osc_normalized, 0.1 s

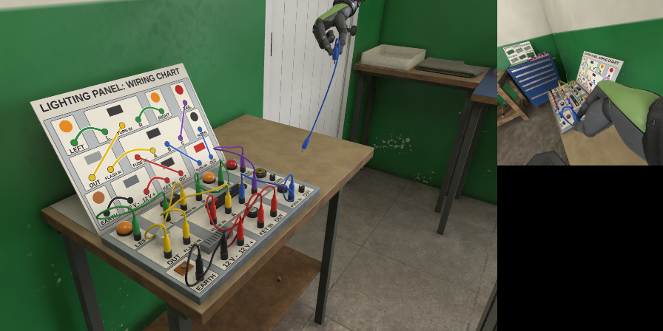R 350 -412 1135, -29 62 -72, 92 38 -4, 0, tips 15 37 124, 16 59 126, 7 46 63, -10 43 55. Camera 345 620 1332, 19 -86 -47, -98 -22 1

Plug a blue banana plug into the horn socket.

[-0.003, -0.001, 0.000, 0.000, 0.000, 0.000, 1.00, 0.000, 0.000, 0.000, 0.000, 0.000, 0.000, 0.000, 0.000, 0.000, 0.000, 0.000, 0.000]
